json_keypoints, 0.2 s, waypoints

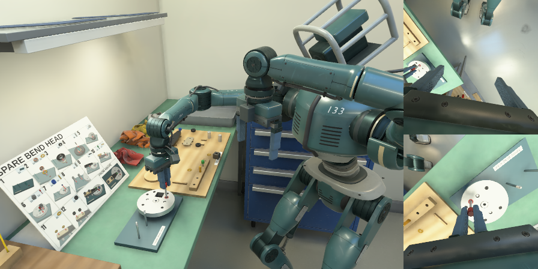R 563 -232 105, 0 1 -100, 94 33 0, 12. L 414 47 327, 0 0 -100, 0 100 0, 110. Base. Camera 853 519 662, -46 -78 -43, -85 52 -4
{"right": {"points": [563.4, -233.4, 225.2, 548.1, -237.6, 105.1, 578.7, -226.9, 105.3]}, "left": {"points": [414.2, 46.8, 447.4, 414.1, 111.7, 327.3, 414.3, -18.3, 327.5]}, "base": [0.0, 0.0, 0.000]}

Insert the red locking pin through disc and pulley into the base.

{"right": {"points": [563.4, -233.5, 222.2, 554.0, -235.5, 102.2, 572.9, -229.0, 102.2]}, "left": {"points": [414.1, 46.6, 447.5, 414.1, 111.5, 327.4, 414.2, -18.5, 327.6]}}
